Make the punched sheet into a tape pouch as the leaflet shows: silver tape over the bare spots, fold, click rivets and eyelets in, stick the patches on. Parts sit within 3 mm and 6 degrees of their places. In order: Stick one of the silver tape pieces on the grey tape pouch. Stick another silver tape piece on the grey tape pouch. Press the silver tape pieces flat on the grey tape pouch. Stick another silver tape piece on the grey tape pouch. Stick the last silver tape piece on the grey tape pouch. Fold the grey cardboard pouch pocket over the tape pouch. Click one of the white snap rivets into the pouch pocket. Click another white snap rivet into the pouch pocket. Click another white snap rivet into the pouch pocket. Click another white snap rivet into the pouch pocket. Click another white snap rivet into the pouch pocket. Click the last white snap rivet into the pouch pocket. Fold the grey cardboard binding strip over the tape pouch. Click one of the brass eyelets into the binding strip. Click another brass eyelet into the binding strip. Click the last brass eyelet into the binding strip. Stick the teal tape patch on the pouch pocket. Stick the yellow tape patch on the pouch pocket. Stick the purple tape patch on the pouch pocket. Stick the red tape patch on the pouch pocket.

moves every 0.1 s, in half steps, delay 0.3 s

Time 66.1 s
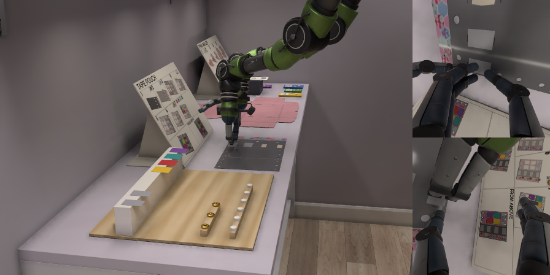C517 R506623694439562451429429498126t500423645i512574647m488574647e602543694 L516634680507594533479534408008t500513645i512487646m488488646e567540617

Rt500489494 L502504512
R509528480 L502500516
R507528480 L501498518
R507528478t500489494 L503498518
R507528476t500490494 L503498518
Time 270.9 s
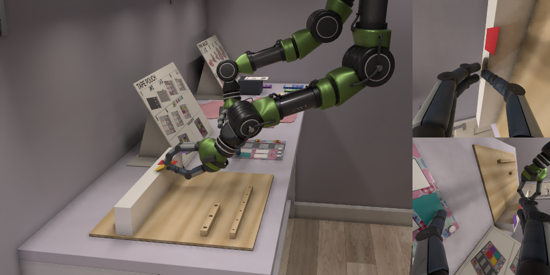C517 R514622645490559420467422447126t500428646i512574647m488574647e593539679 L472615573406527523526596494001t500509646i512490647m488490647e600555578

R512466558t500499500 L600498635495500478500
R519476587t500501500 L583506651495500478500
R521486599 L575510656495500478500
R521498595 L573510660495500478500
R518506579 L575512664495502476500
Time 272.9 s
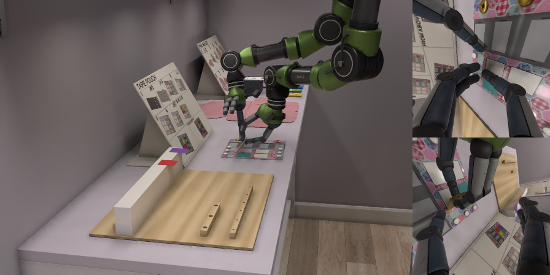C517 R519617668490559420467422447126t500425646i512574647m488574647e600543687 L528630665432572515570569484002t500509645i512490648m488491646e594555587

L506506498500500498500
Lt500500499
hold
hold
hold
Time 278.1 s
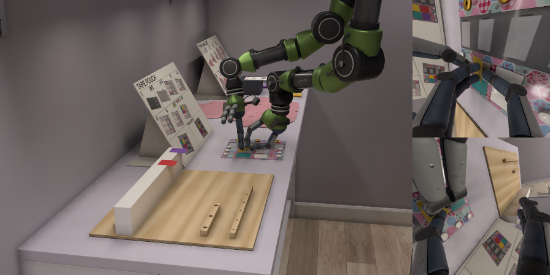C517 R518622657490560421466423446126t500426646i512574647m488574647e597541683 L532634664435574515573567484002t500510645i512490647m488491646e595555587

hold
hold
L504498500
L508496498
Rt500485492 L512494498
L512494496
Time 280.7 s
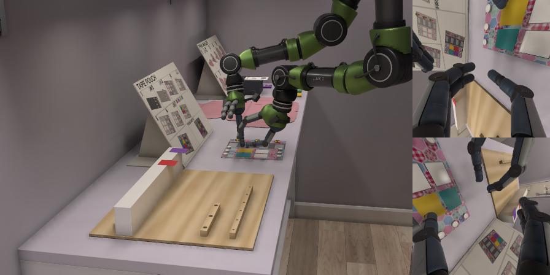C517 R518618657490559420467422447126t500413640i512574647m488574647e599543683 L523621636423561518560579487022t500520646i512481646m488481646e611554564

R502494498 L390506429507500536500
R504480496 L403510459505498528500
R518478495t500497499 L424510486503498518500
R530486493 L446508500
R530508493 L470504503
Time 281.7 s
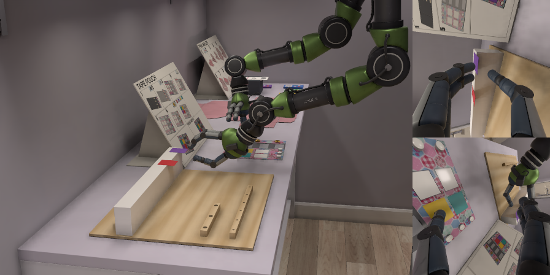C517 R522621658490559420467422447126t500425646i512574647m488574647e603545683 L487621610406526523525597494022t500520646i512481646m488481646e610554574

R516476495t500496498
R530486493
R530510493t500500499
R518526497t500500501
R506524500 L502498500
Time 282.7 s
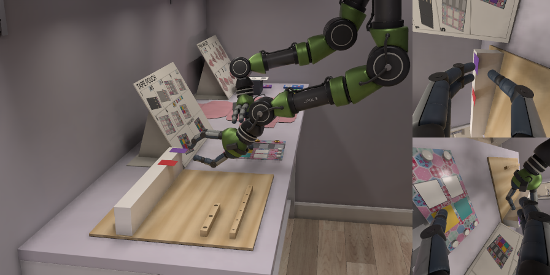C517 R526622658490560420467423446126t500428648i512574647m488574647e607547683 L487621611406526522525597494022t500520646i512481646m488481646e610554574

R499508478
R500524488
R502524498
R502512500
R502494500
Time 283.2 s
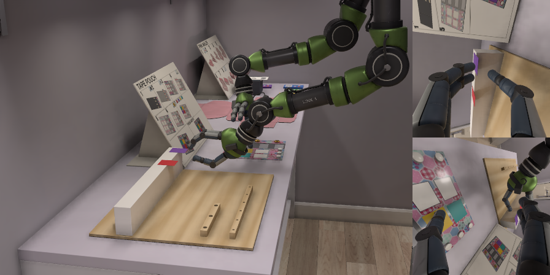C517 R525620654490559420467422447126t500424645i512574647m488574647e607547682 L487621611406526522525597494022t500520646i512481646m488481646e610554574

R502478498
R502476498t500496499
hold
Rt500501500
Rt500501500
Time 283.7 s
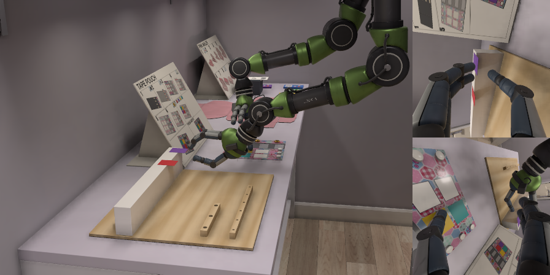C517 R525621654490560420467422446126t500426646i512574647m488574647e607547682 L487621611406526522525597494022t500520646i512481646m488481646e610555574

hold
hold
hold
hold
R486498504 L482498505t500495500i500505500m500505500
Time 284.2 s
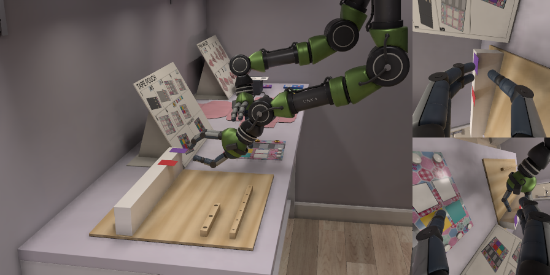C517 R525619654490559420467422447126t500425646i512574647m488574647e608547682 L487621611406526522525597494022t500520646i512481646m488481646e610554574

R472502507 L464498509
R470514507 L458498511t500495500i500505500m500505500
R484528503 L468500509t500495500i500505500m500505500
R496524502 L482500505t500495500i500505500m500505500
R504510500 Lt500495500i500505500m500505500
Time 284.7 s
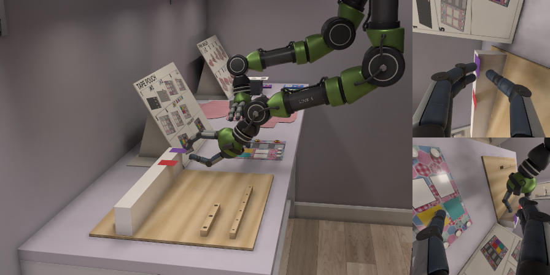C517 R522619654490559420467422447126t500425646i512574647m488574647e605546682 L483621612406526522525597494014t500516646i512485647m488484647e607555575

R504492498 Lt500495500i500505500m500505500
R502478496t500495498 Lt500495500i500505500m500505500
R502476498 Lt500495500i500505500m500505500
Rt500499500 Lt500497499i500502499m500502499
hold
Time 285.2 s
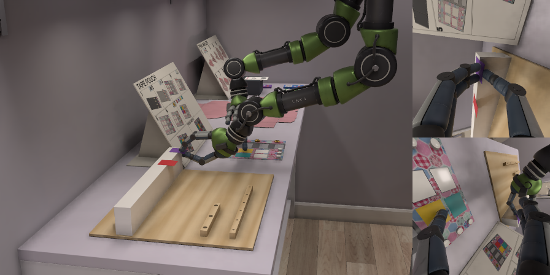C517 R521622655490560420467423446126t500427646i512574647m488574647e601544682 L480621613406526522525597494001t500509646i512492647m488491647e603555577

hold
hold
Lt500499499
hold
R500498500 L502498500m500501500
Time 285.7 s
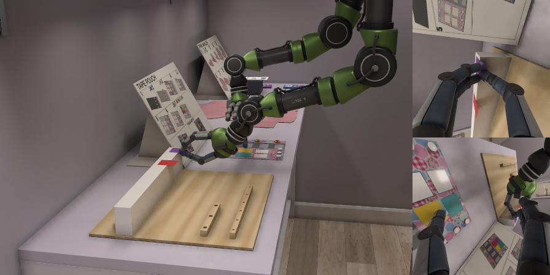C517 R521619655490559420467422447126t500424646i512574647m488574647e603545682 L479621613406526522525597494000t500507645i512492647m488493646e603555577

R486498504 L502490500t500499500i500501500m500501500
R474502505 L504480498t500501500i500499500m500499500
R476514505 L506472498t500502500i500497500m500497500
R488526504 L514466496
R500524502 L538466493498500498500i500499500m500499500
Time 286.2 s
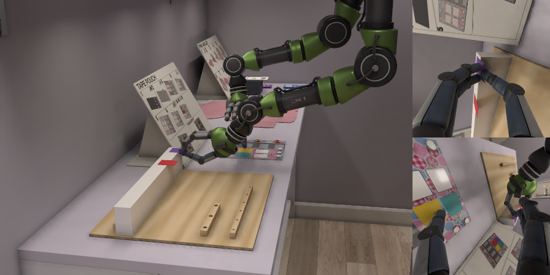C517 R520619655490559420467422447126t500424646i512574647m488574647e602545682 L479620613406526522525597494000t500507645i512493647m488493646e603555576

R504510500 L570468490496500492500
R504494498 L608474501495500482500
R506478494t500496498 L631480520495500474500
R528464493t500496498 L641492546493500470500
R554462490 L642502568493500468500
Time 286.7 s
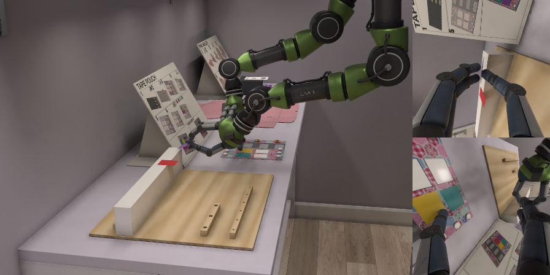C517 R517622656490560421467423446126t500428647i512574647m488574647e596541683 L487614611407529522529596493001t500509645i512490646m488491646e610554574

R574478488t500500499 L637510588491500468500
R574496486t500501500 L633516598491500466500
R552504492 L623524604491500466500
R526504495 L613532606493500466500
L589542601493500468500
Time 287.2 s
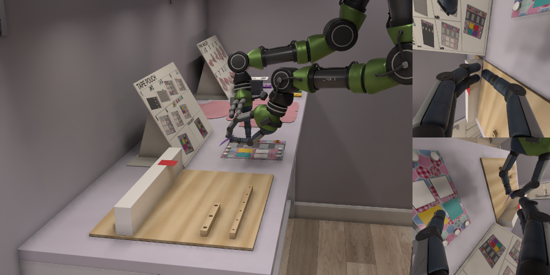C517 R526617654489560420467422446126t500425645i512574647m488574647e607547682 L517614624416551519550586488001t500509645i512491646m488491646e620551562

R502500500 L565546592495500472500
L538544575
L522540557498502490500
L509536532
L502536514500500496500t500500501
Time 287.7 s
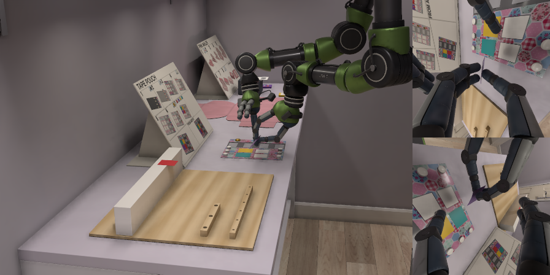C517 R530617653490559420467422447126t500425645i512574647m488574647e614550681 L537622645430570515568572484001t500509645i512491646m488491646e607554564

L506534502500500496500
L514532496500500494500
L518528497
L516524497500500494500
L510514498t500500499
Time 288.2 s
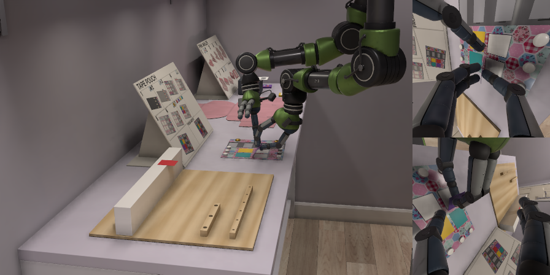C517 R530617653490559420467422447126t500425645i512574647m488574647e614550681 L539630650433572515570569484001t500509646i512491646m488491646e603555571

L506506498
hold
hold
hold
hold
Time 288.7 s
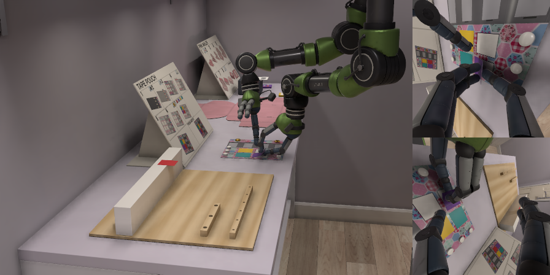C517 R530617653490559420467422447126t500425645i512574647m488574647e614550681 L542634650435574515573567484001t500509645i512491646m488491646e603555571

hold
R499502476
R495506452
R496510440
R496514446
R499520466
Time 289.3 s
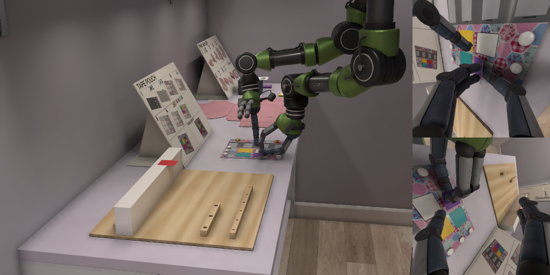C517 R530617653490559420467422447126t500425645i512574647m488574647e614550681 L542634650435574515573567484001t500509645i512491646m488491646e603555571

R500522484
R502522496
R502518500
R502516500
Rt500496499 L504498500
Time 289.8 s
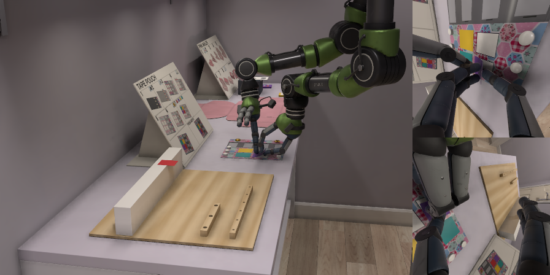C517 R529621643490559420467422447126t500425645i512574647m488574647e612549678 L542634650435574515573567484001t500509645i512491646m488491646e603555571

Rt500493498 L506498500
R502510494t500491497
Rt500490496 L506498500
R504508494t500489495 L506498498
R504506496t500488495
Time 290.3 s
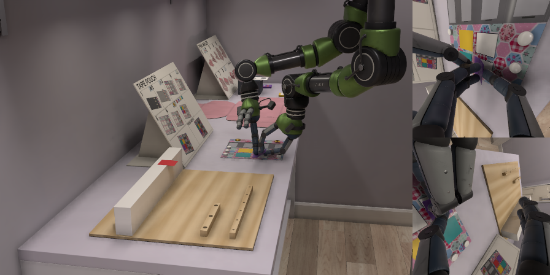C517 R529622644490561421466423445125t500431648i512574647m488574647e610548678 L542634650435574515573567484002t500510645i512491646m488491646e603555571

Rt500488495
Rt500487494
hold
Rt500487494
Rt500487493
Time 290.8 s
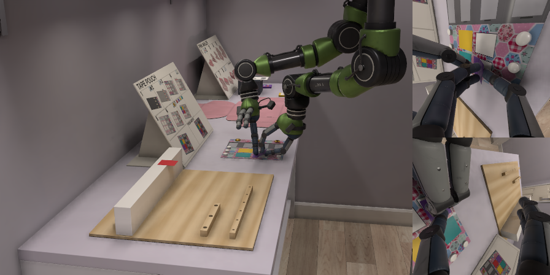C517 R529622643490561421466423445126t500429647i512574647m488574647e610549678 L543635650435574515573567484002t500510646i512491646m488491646e603555571

Rt500487493 Lt500499500
Rt500486493
Rt500486493
Rt500486493 Lt500499499
Rt500486493
Rt500485493
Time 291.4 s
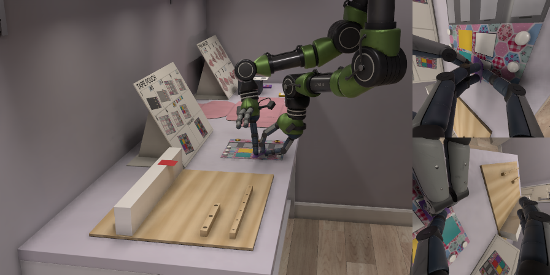C517 R529622643490560421466423446126t500427646i512574647m488574647e611549678 L543634650435574515573567484001t500509646i512491646m488491646e603555571

Rt500485492
Rt500485492
Rt500485492 Lt500501500
Rt500484492
L504500500t500502500
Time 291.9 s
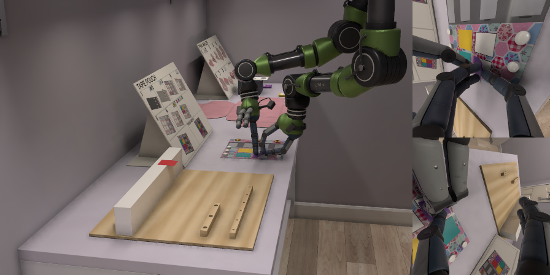C517 R529622643490560421466423446126t500427646i512574647m488574647e611549678 L543634649435574515573567484000t500508645i512491646m488491646e603555571

R506510502
hold
hold
Rt500484492 Lt500500501
hold
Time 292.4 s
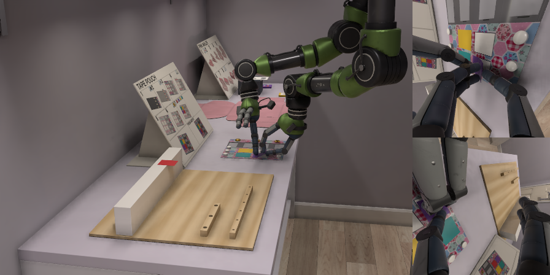C517 R529622642490560420466423446126t500426646i512574647m488574647e611549678 L543634649435574515573567484002t500510645i512491646m488491646e603555570

Rt500484491
hold
hold
L504498500
L508496500
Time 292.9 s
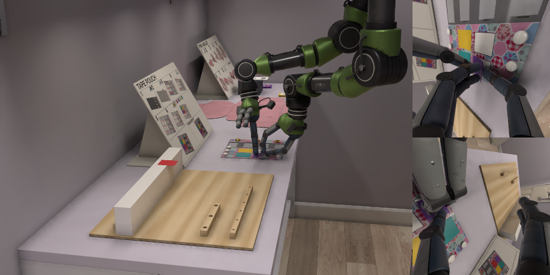C517 R529621642490560420466423446126t500425646i512574647m488574647e611549678 L543634649435574515573567484002t500510646i512491646m488491646e603555570

L510494498
L510492498
Rt500483491
hold
hold
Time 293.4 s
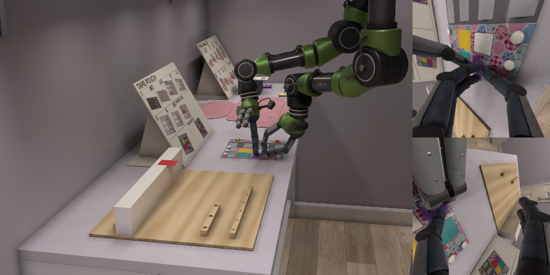C517 R529622642490560420466423446126t500425645i512574647m488574647e611549678 L545634649435574515573567484002t500510646i512491646m488491646e603555570

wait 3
L500500502
hold
hold
L502490496t500508500i500492500m500491500
L504478490t500510500i500490500m500490500
L505468474
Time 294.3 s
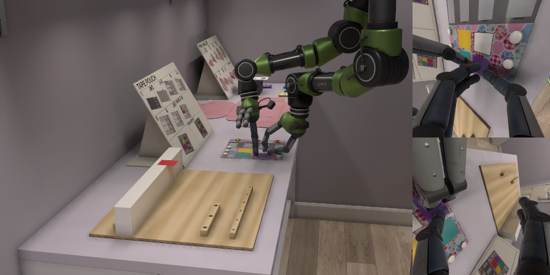C517 R529621642490560420466423446126t500425645i512574647m488574647e611549678 L545633649435574515573567484002t500510646i512491646m488491646e603555569

R506510502 L501464462
R506504498 L496466450500500502500
R504496494 L486468440500500506500
R504486492 L465468419502500514500
R504478496t500488493 L439468396503500522500
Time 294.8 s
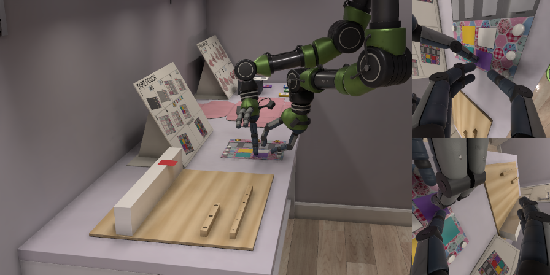C517 R529621642490560420466422446126t500425645i512574647m488574647e611549678 L545629645435575515573567484021t500520646i512481646m488482646e606554565

R506484510t500494497 L410472379507500530500
R505496522t500506503 L388480372507500534500
R505520522t500513507 L374488372507500536500
R504532514t500513507 L370492376507500536500
R502528506 L374494378507500534500
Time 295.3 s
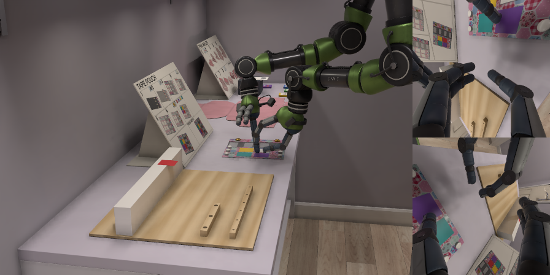C517 R528619642490559420467422446126t500410637i512574647m488574647e612549678 L535622627428567517565574485022t500520646i512481646m488481646e618551556

R502514502t500504502 L380496378507500534500
R502496496 L384500380507498534500
R504480492 L383502388507498532500
R516478490t500497499 L391504417505498528500
R528486493 L404506449503498524500
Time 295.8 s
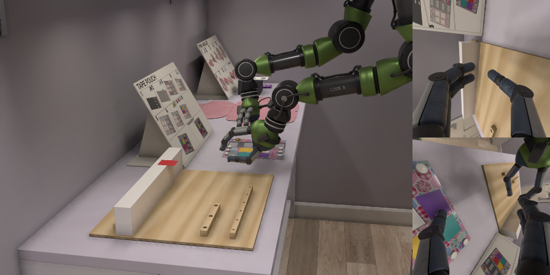C517 R529622645490560421466423446126t500427647i512574647m488574647e611549679 L508619600414546522545589490022t500520646i512481646m488481646e627551571

R530510495 L425508482501498516500
R518524497 L444508498
R508524500 L466506505
Rt500501500
R502496500
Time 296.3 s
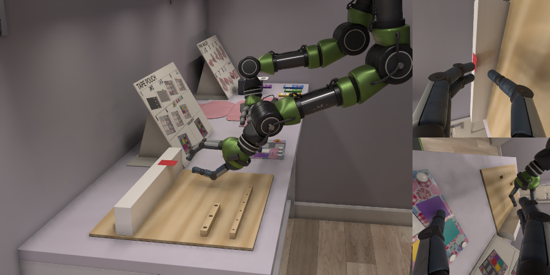C517 R532620644490559420467422446126t500424646i512574647m488574647e616551678 L485620584406527523526596494022t500520646i512481646m488481646e612554579

R504480496t500496498
R516478495t500495498
R528486493t500498499
R528508495
R518524497t500501500
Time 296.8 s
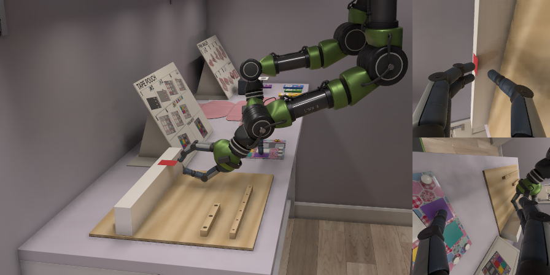C517 R533621644490560420467423446126t500426646i512574647m488574647e616551678 L480621585406526522525597494022t500520646i512481646m488481646e607555578

R506524500
R502512500
R500494500
R500480496t500496499
R498476486t500495499
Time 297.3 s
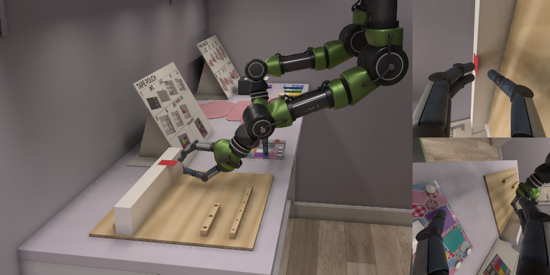C517 R537622643490559420467422447126t500427646i512574647m488574647e620552678 L481621585406526522525597494022t500520646i512481646m488481646e607555578

R499486476t500499500
R499508478
R500526488
R500524498
hold
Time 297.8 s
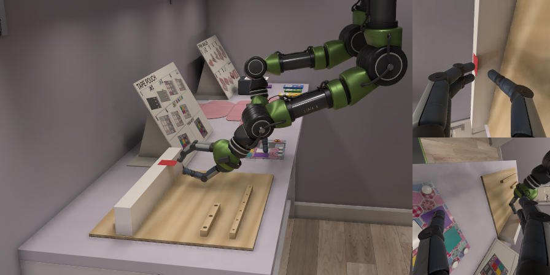C517 R536619641490559420467422447126t500424646i512574647m488574647e620552678 L480621585406526522525597494022t500520646i512481646m488481646e607555578

R502494500
R502480498t500496498
R502478498t500495498
Rt500498499
Rt500500499
